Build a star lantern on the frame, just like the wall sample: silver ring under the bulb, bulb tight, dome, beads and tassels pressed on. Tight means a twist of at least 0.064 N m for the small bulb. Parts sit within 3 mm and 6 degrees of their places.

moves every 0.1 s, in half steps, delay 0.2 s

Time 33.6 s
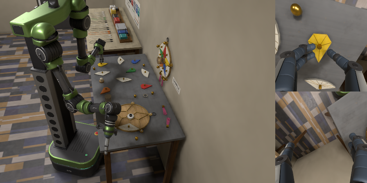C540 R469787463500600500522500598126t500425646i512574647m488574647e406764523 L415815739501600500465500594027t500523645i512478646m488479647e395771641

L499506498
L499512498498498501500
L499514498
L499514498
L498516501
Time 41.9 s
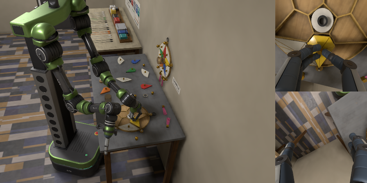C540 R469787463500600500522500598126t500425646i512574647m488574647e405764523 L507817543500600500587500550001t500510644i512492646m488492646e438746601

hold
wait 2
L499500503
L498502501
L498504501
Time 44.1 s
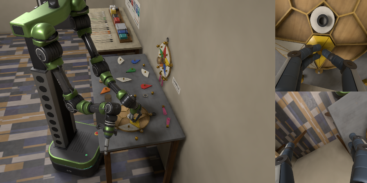C540 R469787463500600500522500598126t500425646i512574647m488574647e405764523 L507819543500600500587500550001t500510644i512492646m488492646e438746600

Lt500502500i500497500m500497500
Lt500510501i500489501m500489501
Lt500512502i500487501m500487501
Lt500512502i500487501m500486501
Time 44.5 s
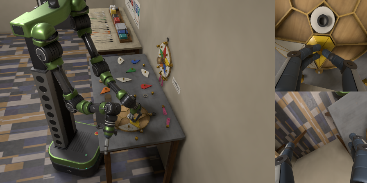C540 R469787463500600500522500598126t500425646i512574647m488574647e405764523 L507819543500600500587500550006t500513644i512490646m488490646e438746600

L499496503t500506501i500493500m500493500
Lt500502500i500498500m500498500
Lt500499500
hold
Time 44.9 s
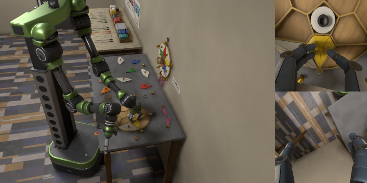C540 R469787463500600500522500598126t500425646i512574647m488574647e405764523 L507819543500600500587500550027t500522646i512478646m488479647e438746600

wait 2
L498486501
L498470504
L498454515500496500500
L497446534500492500500
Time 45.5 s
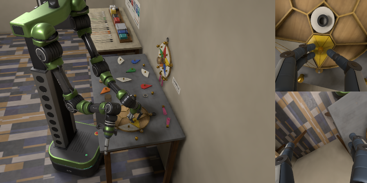C540 R469787463500600500522500598126t500425646i512574647m488574647e405764523 L507817543500600500587500550027t500522646i512479646m488479647e438746600

L496452568500484500500
L495466598500476500500
L494480620500472500500
L496490626501470502500
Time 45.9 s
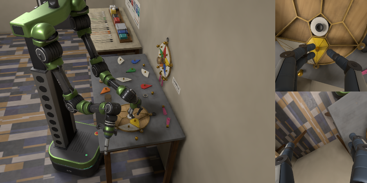C540 R469787463500600500522500598126t500425646i512574647m488574647e405764523 L506809552500600500582500557027t500522646i512479646m488479647e435753608

L495496629501470502500
L497498628501468502500
L498498629502468499500
L499498631502468499500
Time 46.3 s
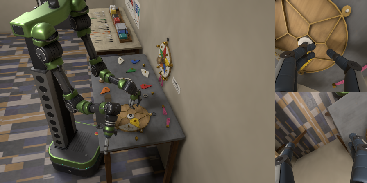C540 R469787463500600500522500598126t500425646i512574647m488574647e406764523 L506808573500600499571501571027t500522646i512479646m488479647e430760620

L498500629502470499500
L497500628501470502500
L497498628501470502500
L495496629501470502500
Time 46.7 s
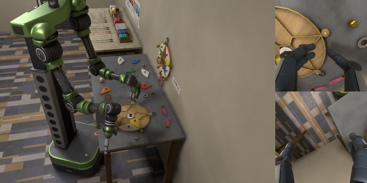C540 R469787463500600500522500598126t500425646i512574647m488574647e405764523 L506808595500600500556500583027t500522646i512479646m488479647e426765631

L494496627502470499500
L495496624502470499500
L494498622502468499500
L494498622500468500500
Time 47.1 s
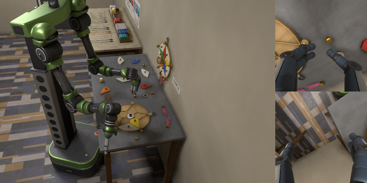C540 R469787463500600500522500598126t500425646i512574647m488574647e406764523 L505808617500600500541500591027t500522646i512479646m488479647e421768639

L494500622500468500500
L495504624501470502500
L495504624503470501500
L495502624502470499500
